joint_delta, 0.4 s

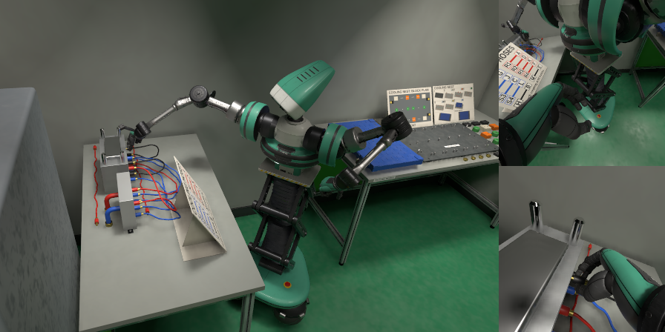R joints -1 106 -39 68 -107 61 -47, 243 -839 983, 19 -29 -94, -73 -68 6, 13, tips 13 33 124, 23 60 125, 5 62 125, -10 43 56, -22 42 51. L joints -2 132 0 117 -20 88 94, 253 291 1143, -35 20 -92, 32 94 9, 29, tips 15 -25 124, 24 -69 125, 7 -68 125, -10 -40 66, -21 -39 60. Torso joints 321. Base. Camera 1541 465 2093, -76 -34 -56, -45 89 8

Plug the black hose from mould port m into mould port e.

R508507484509511495521502t500499500i500501500m500501500r500500500l500500500 L500500500500500500500501t500500500i500500500m500499500r500500500l500499499 B500500500
